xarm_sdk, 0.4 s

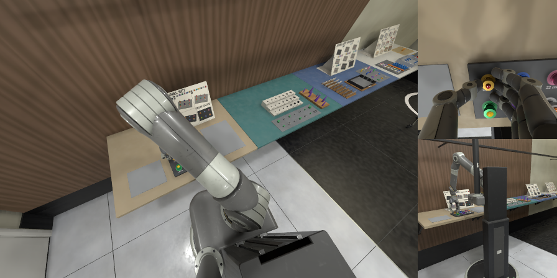R 495 240 42, 0 0 -100, 9 -100 0, 21, tips 0 -21 175, 30 17 177, 0 23 179, -30 17 177. Base. Camera 9 137 871, 55 -16 -82, -28 -96 0
arm.set_servo_cartesian([495.5, 239.9, 42.3, 179.9, 0.2, 5.1])
arm.set_gripper_position(120)
arm.move_thumb(0.0, -21.4, 175.4)
arm.move_index(30.3, 16.8, 176.7)
arm.move_middle(0.0, 23.3, 178.6)
arm.move_ring(-30.3, 16.6, 177.2)
base.move(0.0, 0.0, 0.0)

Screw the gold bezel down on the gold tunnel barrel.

arm.set_servo_cartesian([496.4, 239.8, 41.6, 179.9, -0.1, -48.9])
arm.set_gripper_position(34)
arm.move_thumb(0.0, -17.6, 174.0)
arm.move_index(30.3, 17.0, 176.6)
arm.move_middle(0.0, 14.5, 175.7)
arm.move_ring(-30.3, 16.9, 177.3)
